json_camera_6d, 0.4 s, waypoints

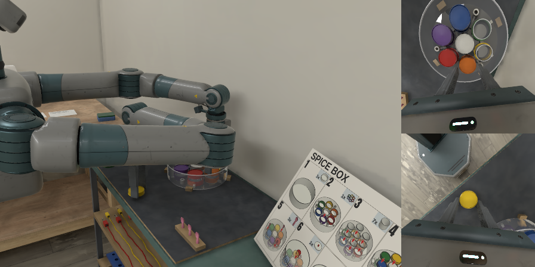R -204 185 1239, -2 93 36, 27 -34 90, 54. L 48 118 1328, -2 93 36, 59 -28 76, 60. Base. Camera 646, 2 -94 -35
{"right": {"position": [-0.204, 0.185, 1.239], "rotation": [-0.962, -0.117, 0.246, 0.272, -0.336, 0.902], "gripper": 0.054}, "left": {"position": [0.048, 0.118, 1.328], "rotation": [-0.805, -0.228, 0.548, 0.593, -0.275, 0.757], "gripper": 0.060}, "base": [0.000, 0.000, 0.000]}

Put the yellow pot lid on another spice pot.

{"right": {"position": [-0.170, 0.160, 1.232], "rotation": [-0.978, -0.097, 0.185, 0.208, -0.343, 0.916], "gripper": 0.042}, "left": {"position": [0.014, 0.073, 1.352], "rotation": [-0.712, -0.266, 0.650, 0.702, -0.240, 0.670], "gripper": 0.060}, "base": [0.000, 0.000, 0.000]}
